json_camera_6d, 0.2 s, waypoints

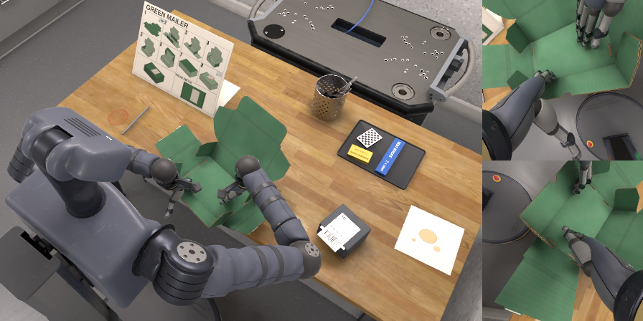R 16 159 1409, 36 78 50, -60 -22 77, 28, tips 56 104 74, 26 141 100, 4 153 103, -18 144 98, -40 123 85. L -205 151 1423, -18 83 53, -37 44 -82, 96, tips 15 36 106, 21 -130 107, 4 -131 108, -13 -130 105, -30 -124 84. Base. Camera 2063, 0 -55 -83
{"right": {"position": [0.016, 0.159, 1.409], "rotation": [-0.714, 0.582, -0.389, -0.598, -0.219, 0.771], "gripper": 0.028, "thumb": [0.056, 0.104, 0.074], "index": [0.026, 0.141, 0.100], "middle": [0.004, 0.153, 0.103], "ring": [-0.018, 0.144, 0.098], "little": [-0.040, 0.123, 0.085]}, "left": {"position": [-0.205, 0.151, 1.423], "rotation": [0.913, 0.342, -0.224, -0.366, 0.439, -0.821], "gripper": 0.096, "thumb": [0.015, 0.036, 0.106], "index": [0.021, -0.130, 0.107], "middle": [0.004, -0.131, 0.108], "ring": [-0.013, -0.130, 0.105], "little": [-0.030, -0.124, 0.084]}, "base": [0.000, 0.000, 0.000]}

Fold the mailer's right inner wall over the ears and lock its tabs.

{"right": {"position": [0.019, 0.158, 1.409], "rotation": [-0.721, 0.578, -0.384, -0.582, -0.203, 0.787], "gripper": 0.027, "thumb": [0.055, 0.105, 0.074], "index": [0.027, 0.143, 0.097], "middle": [-0.004, 0.152, 0.103], "ring": [-0.018, 0.144, 0.098], "little": [-0.040, 0.123, 0.085]}, "left": {"position": [-0.205, 0.159, 1.419], "rotation": [0.913, 0.340, -0.225, -0.363, 0.426, -0.828], "gripper": 0.096, "thumb": [0.016, 0.036, 0.107], "index": [0.021, -0.130, 0.107], "middle": [0.005, -0.129, 0.109], "ring": [-0.012, -0.126, 0.108], "little": [-0.031, -0.125, 0.084]}, "base": [0.000, 0.000, 0.000]}
